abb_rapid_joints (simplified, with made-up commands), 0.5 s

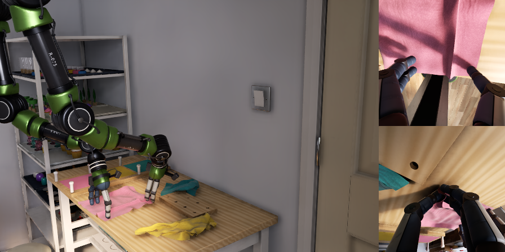R joints -2 9 61 43 -54 125, 490 -117 807, -21 18 -96, -74 -67 4, 0, tips 0 -6 147, 12 5 147, -12 5 149. L joints -48 -4 77 -152 51 -56, 303 -70 803, 0 12 -99, -1 -99 -12, 100, tips 0 59 145, 12 -58 147, -12 -58 147. Torso joints 802. Base. Camera -204 -1303 1383, 59 78 -21, 80 -60 -3
T_ROB_R: MoveAbsJ [-2.4,8.8,60.8,42.9,-54.2,125.1], v10, fine, tool0;
T_ROB_R: g_MoveTo 0.0;
T_ROB_R: Set_thumb [0.0,-6.2,146.9];
T_ROB_R: Set_index [11.5,5.3,147.3];
T_ROB_R: Set_middle [-11.5,5.0,148.6];
T_ROB_L: MoveAbsJ [-47.9,-3.5,76.9,-151.5,51.4,-56.3], v10, fine, tool0;
T_ROB_L: g_MoveTo 99.6;
T_ROB_L: Set_thumb [0.0,59.1,145.5];
T_ROB_L: Set_index [11.5,-57.5,146.6];
T_ROB_L: Set_middle [-11.5,-57.7,146.9];
Set_torso [801.9];
Set_base [0.0,0.0,0.0];

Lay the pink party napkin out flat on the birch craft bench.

T_ROB_R: MoveAbsJ [-2.1,8.8,60.9,42.9,-54.5,124.9], v10, fine, tool0;
T_ROB_R: g_MoveTo 0.1;
T_ROB_R: Set_thumb [0.0,5.5,141.2];
T_ROB_R: Set_index [11.5,-2.3,144.0];
T_ROB_R: Set_middle [-11.5,-5.4,144.2];
T_ROB_L: MoveAbsJ [-48.1,-3.1,75.9,-151.5,50.9,-56.3], v10, fine, tool0;
T_ROB_L: g_MoveTo 100.5;
T_ROB_L: Set_thumb [0.0,59.0,145.4];
T_ROB_L: Set_index [11.5,-57.9,146.5];
T_ROB_L: Set_middle [-11.5,-57.5,146.7];
Set_base [-0.1,0.0,0.0];
